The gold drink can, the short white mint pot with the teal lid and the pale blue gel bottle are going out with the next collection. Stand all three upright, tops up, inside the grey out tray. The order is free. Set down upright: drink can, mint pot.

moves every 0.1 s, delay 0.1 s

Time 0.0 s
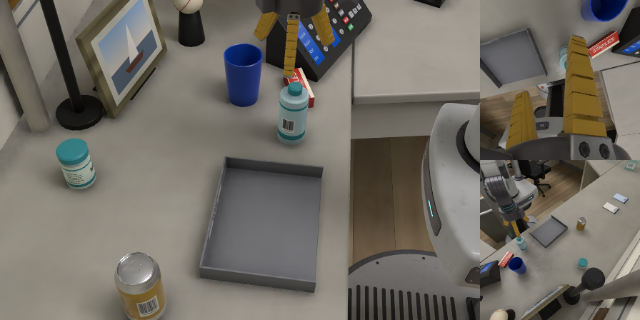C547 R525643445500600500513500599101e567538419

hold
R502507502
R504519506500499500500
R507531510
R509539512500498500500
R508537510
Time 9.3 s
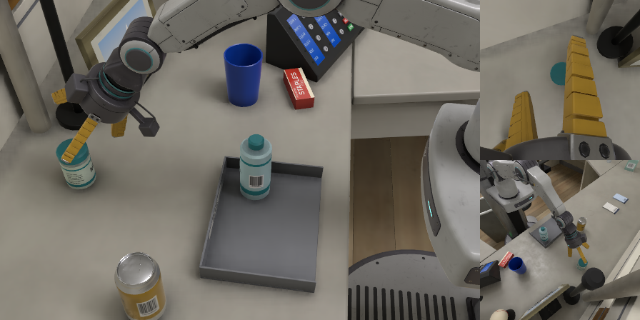C547 R433666419441580508514500599100e526583407

R501500501
R500502501
R497509501
R493518501
R489527501500500501500
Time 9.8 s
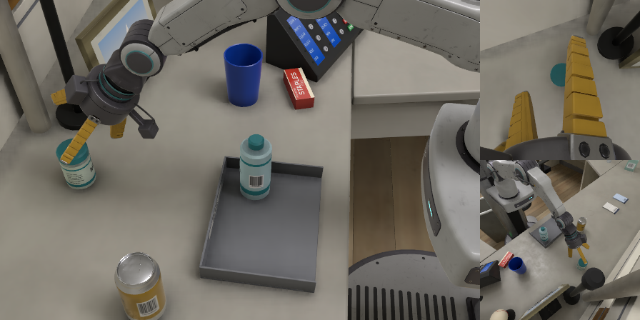C547 R432668419440580508514500599100e525585407

R486532502
R486531502
R488526502500500501478
R491520501
R494514501
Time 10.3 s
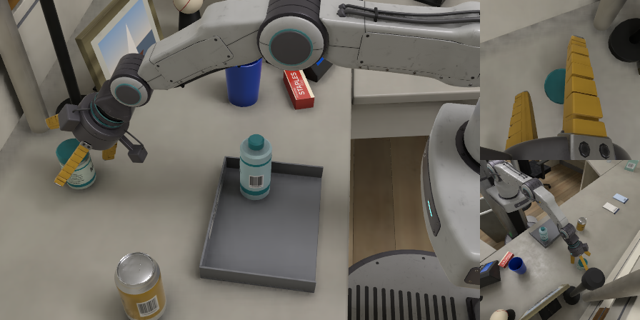C547 R425683420440579508514500599100e521606407

R497506501
hold
hold
R501500500500500501460
R501500500500500501460
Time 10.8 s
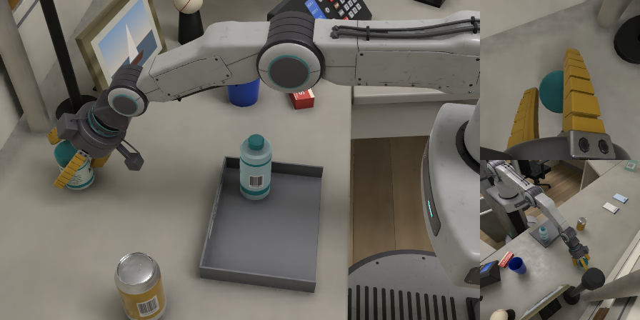C547 R423687420439579508514500599079e521614407

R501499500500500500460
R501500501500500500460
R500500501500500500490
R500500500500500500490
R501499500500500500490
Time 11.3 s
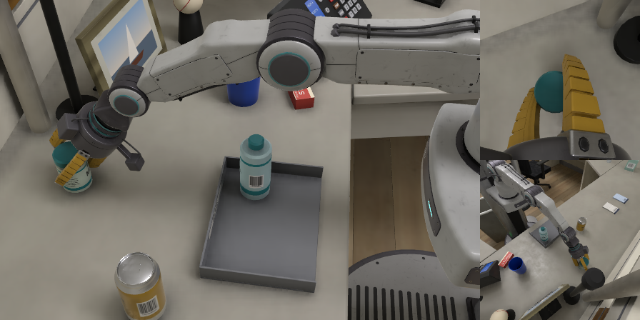C547 R423687420439579508514500599064e521613407

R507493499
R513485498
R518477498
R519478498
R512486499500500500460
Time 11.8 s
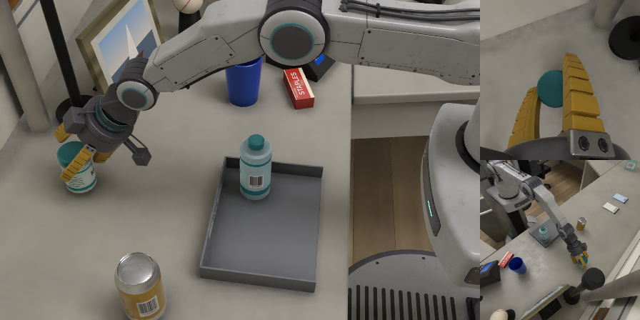C547 R428682419438578508513500599070e522599407

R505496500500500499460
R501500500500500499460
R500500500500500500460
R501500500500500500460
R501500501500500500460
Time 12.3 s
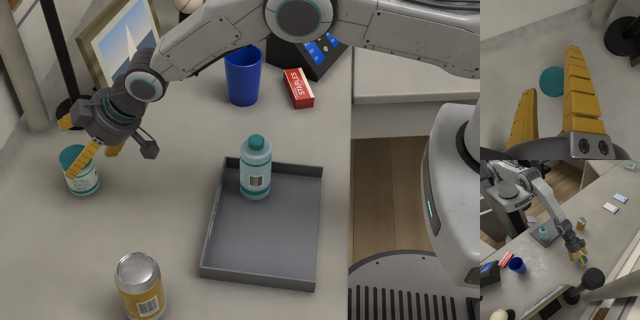C547 R431678419439578508513500599085e523593407

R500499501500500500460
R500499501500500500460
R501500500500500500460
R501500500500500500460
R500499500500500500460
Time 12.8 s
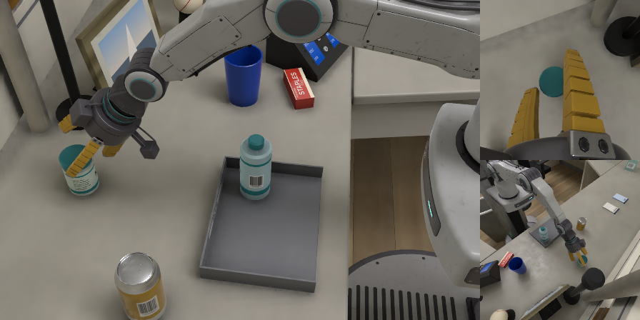C547 R431678419439579508513500599073e523593407

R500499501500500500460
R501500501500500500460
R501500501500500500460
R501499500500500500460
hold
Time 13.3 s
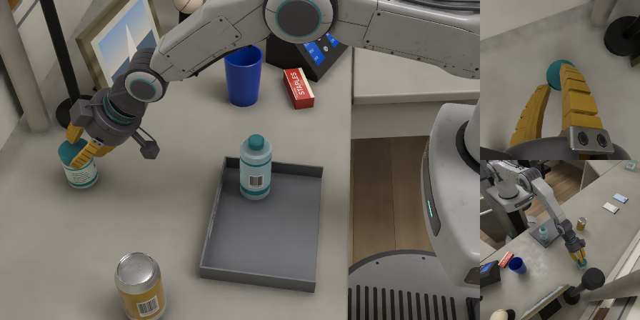C547 R431678419439579508513500599032e523593407

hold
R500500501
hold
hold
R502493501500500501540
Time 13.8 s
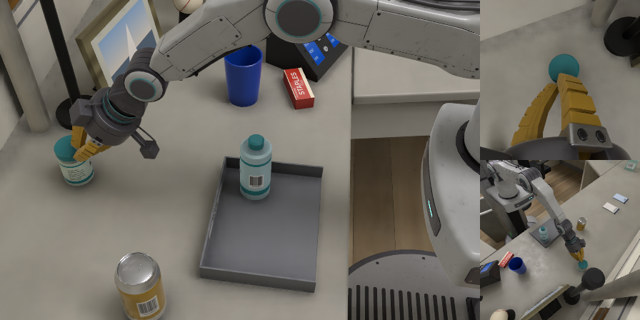C547 R431678419439579508513500599001e523593407

R503486502500500502540
R503483502500501503540
R504486502500500502540
R503491502500500501540
R501497501500500500540
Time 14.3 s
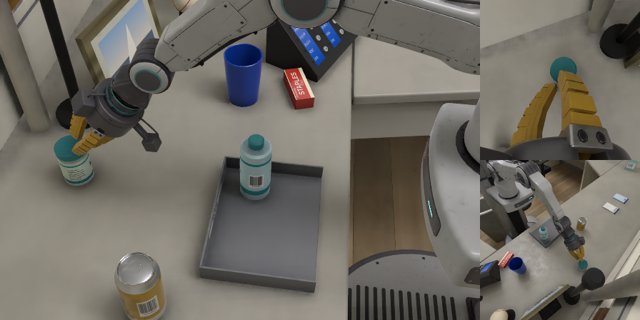C547 R432672419436577509514500599016e524587407

R500500500500500500540
R500500500500500500540
R501500500500500500540
R501500501500500500540
R501499501500500500540
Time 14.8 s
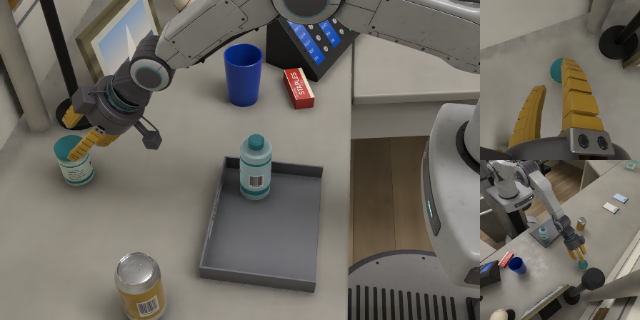C547 R432672420436577509514500599058e525586407

R500499501500500500534
hold
hold
hold
hold
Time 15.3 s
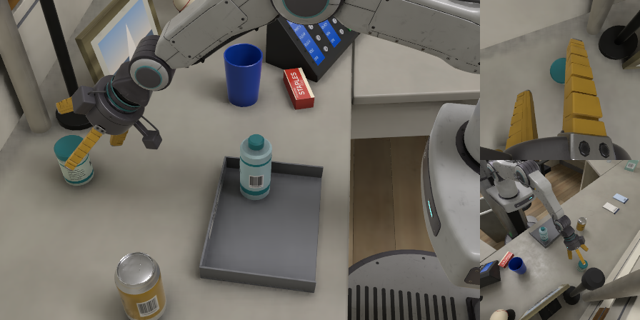C547 R432672420436577509514500599100e525586407

hold
R496506502
R491514503
R487521505
R484523506500501501500
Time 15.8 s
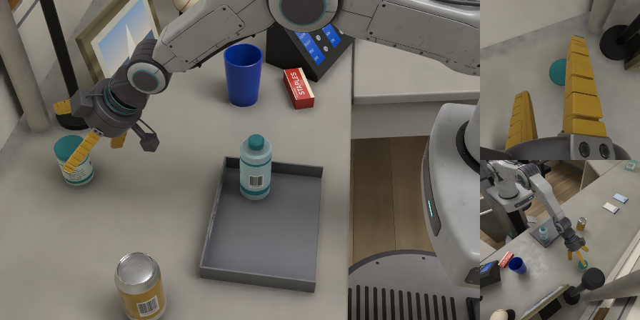C547 R430675420437577509514500599101e523591407

R485522506
R487519505500500501484
R491514504500500501500
R494510503
R497504502
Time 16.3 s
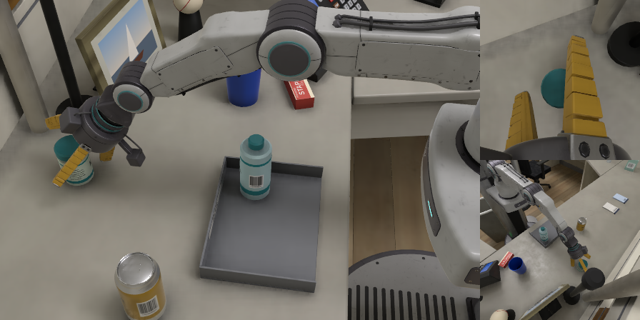C547 R423686423436576509514500599101e521611408

R500501501500500501500
hold
R500499500500500500460
R500500500500500500460
R501500500500500500460
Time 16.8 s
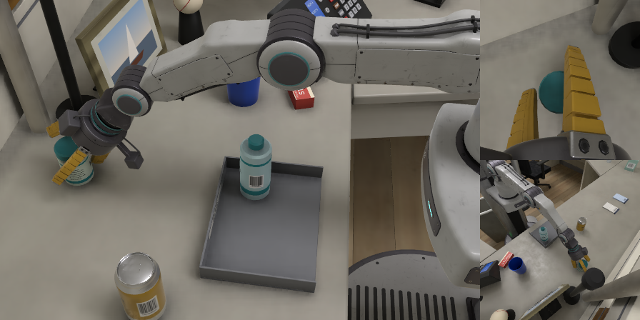C547 R422687423436576510515500599081e522614408

R501499501500500500460
R501500501500500500460
R500500500500500500490
R501499500500500500490
R507493499500500501490
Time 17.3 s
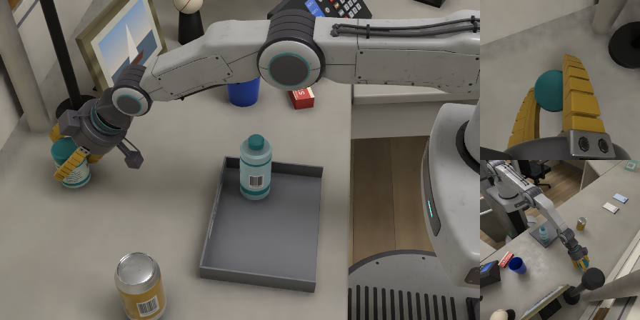C547 R422687423436576510514500599065e522614408

R514485498
R518477498
R520478497
R513486498
hold
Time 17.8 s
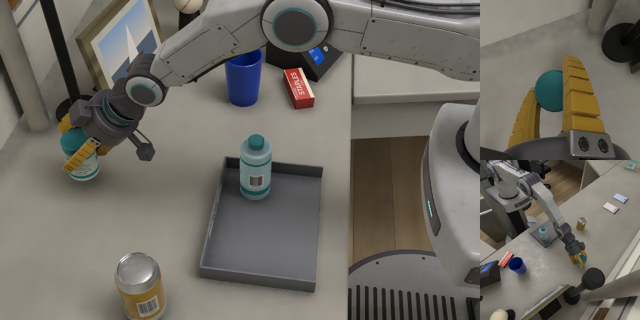C547 R429679422435575510514500599064e523595408

hold
hold
R512497496
R524495490500499500500
R536492484500498499500
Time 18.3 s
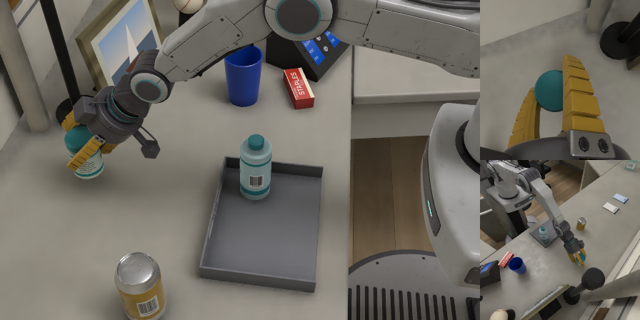C547 R432678421435576509514500599064e523591408

R545492480500498499500
R549491478500497499500
R549491478500497499500
R548491478500497499500
R549491477500497499500
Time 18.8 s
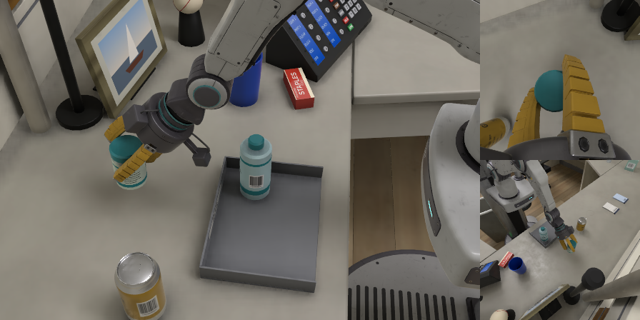C547 R455674411435576507510500600064e530571403

R549491478500496499500
R548490478500496499500
R547491477500496499500
R547492477500495499500
R546495478500495499500
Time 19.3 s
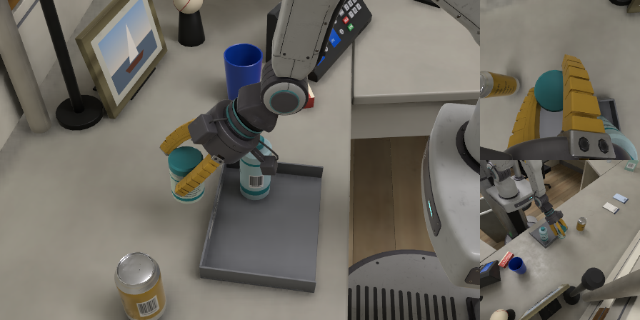C547 R482668399435576502502500600064e538558398

R542500480500495499500
R529514486500496500500
R515529492
R506537496
R502536498
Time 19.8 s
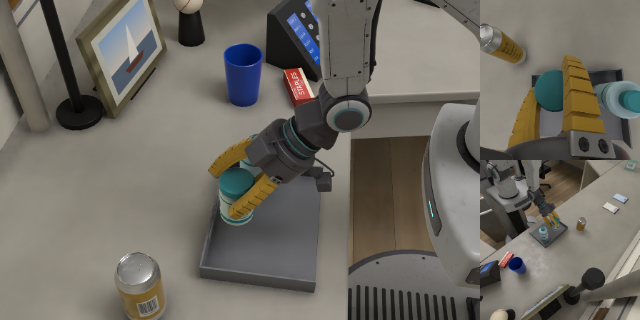C547 R501673391436577497495500600064e537560393

R500528500
R500518501500500499500
R500509501
R501503500500500500500
hold
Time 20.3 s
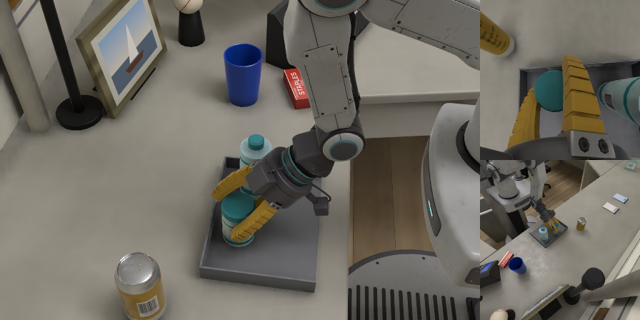C547 R501686390436577497495500600064e529573392

hold
R500500501
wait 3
R500500500500500500527
hold
hold
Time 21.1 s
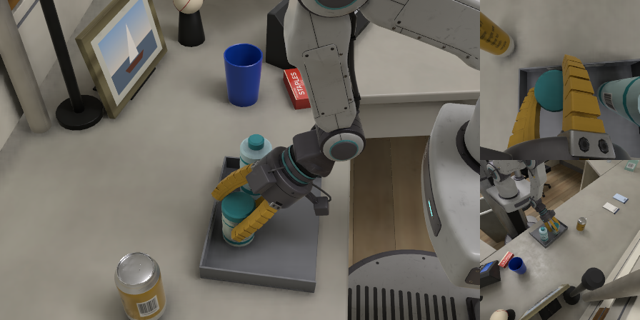C547 R501686390436577497495500600064e529574392

hold
hold
hold
R500500501
hold
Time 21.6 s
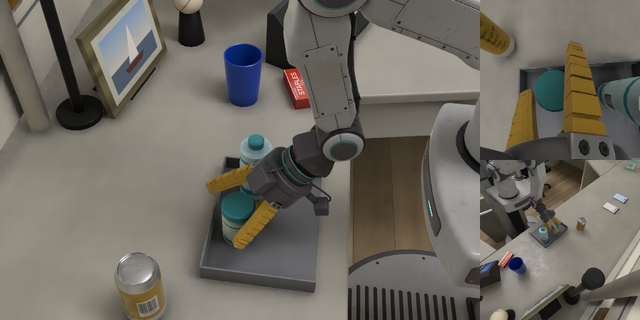C547 R501686390436577497495500600094e529574392

hold
hold
R501488500
R502475500500499499507
R503461499501498498500
R501453498501498497500
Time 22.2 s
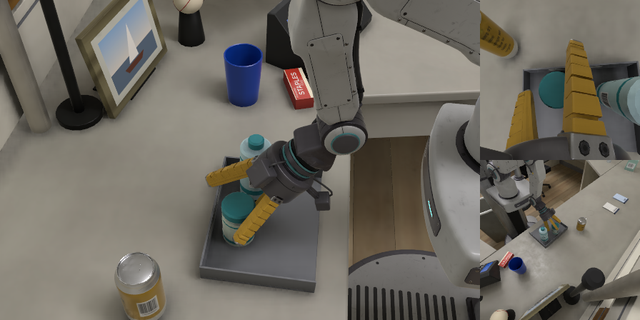C547 R501681390437577497494500600094e532568392

R494456492503494494500
R486467485505490491500
R480479480505488489500
R478490478506488488500
R478496477506487488500
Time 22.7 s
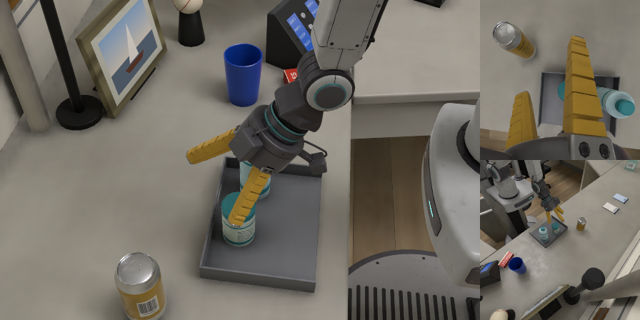C547 R496661384447585494480494598101e549546390

R478500476506487488500
R478502476505487488500
R478504477505487488500
R478504476505487489500
R477504476505487489500
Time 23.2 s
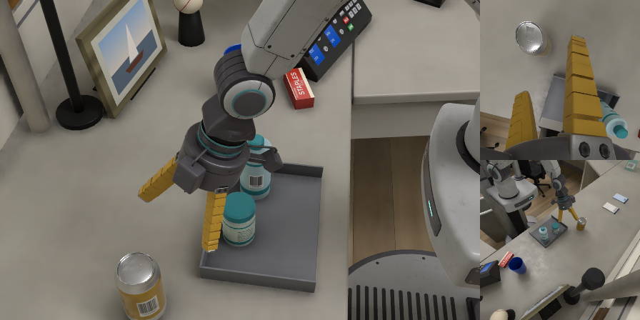C547 R484661371470595494455491589101e544552384

R477504476505487488500
R478504477504487489500
R480504479503488490500
R482504482503490491500
R486505487502492493500
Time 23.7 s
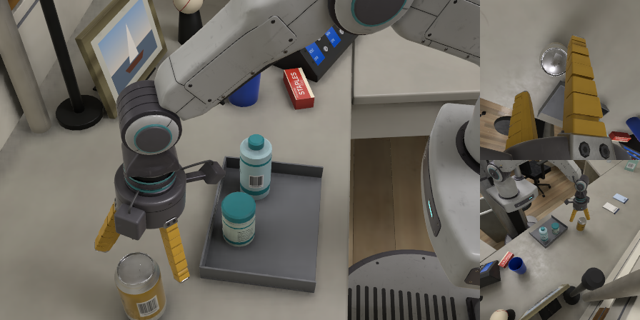C547 R472663358492600498433496574101e533571375

R491508491501495496500
R495506496500497498500
R498502499
hold
hold
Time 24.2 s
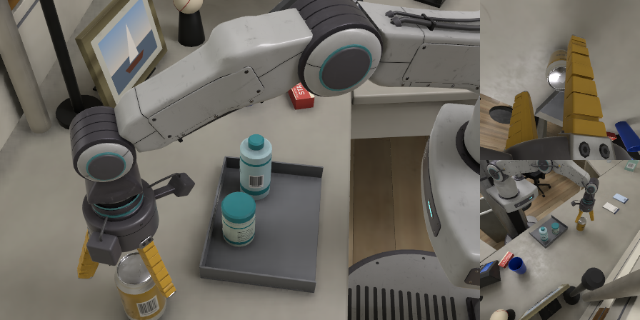C547 R467666353500600500427500568101e528585372

hold
hold
hold
R501499502500500500500
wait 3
R500510500
